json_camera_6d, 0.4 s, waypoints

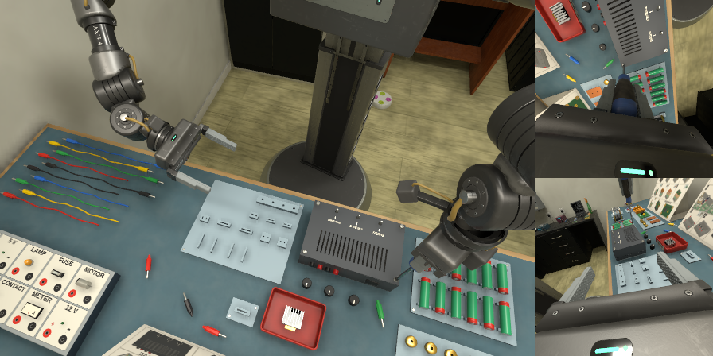R -106 -26 666, 89 45 0, -40 79 -47, 110. L 261 131 505, 2 53 85, 77 -54 32, 29. Base. Camera 719, -2 -53 -85
{"right": {"position": [-0.106, -0.026, 0.666], "rotation": [0.216, -0.421, -0.881, -0.398, 0.786, -0.473], "gripper": 0.110}, "left": {"position": [0.261, 0.131, 0.505], "rotation": [-0.633, -0.650, 0.421, 0.774, -0.543, 0.325], "gripper": 0.029}, "base": [0.000, 0.000, 0.000]}

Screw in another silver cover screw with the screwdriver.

{"right": {"position": [-0.106, -0.026, 0.666], "rotation": [0.216, -0.421, -0.881, -0.398, 0.786, -0.473], "gripper": 0.110}, "left": {"position": [0.260, 0.128, 0.499], "rotation": [-0.506, -0.733, 0.455, 0.863, -0.439, 0.252], "gripper": 0.000}, "base": [0.000, 0.000, 0.000]}
